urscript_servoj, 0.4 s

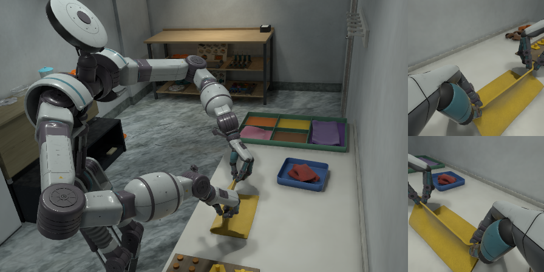R joints 78 62 -86 113 58 -39 53, 624 -174 104, -14 34 -93, 97 24 -6, 0, tips 21 42 153, 28 60 154, 6 59 154. L joints 92 49 -102 108 62 -35 54, 645 62 106, -19 -31 -93, -91 41 6, 0, tips 21 -47 153, 30 -62 154, 4 -60 153. Torso joints 531. Base. Camera 842 -1306 1024, -21 87 -45, 98 20 -7
servoj([1.3549, 1.0781, -1.5023, 1.9694, 1.0156, -0.6775, 0.9273]) # right
rq_move(255) # right
set_thumb([0.021, 0.042, 0.153]) # right
set_index([0.028, 0.060, 0.154]) # right
set_middle([0.006, 0.059, 0.154]) # right
servoj([1.5990, 0.8517, -1.7723, 1.8788, 1.0803, -0.6038, 0.9367]) # left
rq_move(255) # left
set_thumb([0.021, -0.047, 0.153]) # left
set_index([0.030, -0.062, 0.154]) # left
set_middle([0.004, -0.060, 0.153]) # left
set_torso([0.531])
set_base([0.000, 0.000, 0.0000])

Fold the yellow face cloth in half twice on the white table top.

servoj([1.4063, 0.9735, -1.5137, 1.7593, 1.3408, -0.7579, 0.7076]) # right
set_thumb([0.024, 0.070, 0.144]) # right
set_index([0.028, 0.045, 0.147]) # right
set_middle([0.006, 0.052, 0.150]) # right
servoj([1.6275, 0.7421, -1.7853, 1.6557, 1.4675, -0.6673, 0.6698]) # left
set_thumb([0.025, -0.080, 0.139]) # left
set_index([0.029, -0.042, 0.144]) # left
set_middle([0.007, -0.052, 0.149]) # left
set_base([0.000, 0.000, -0.0002])
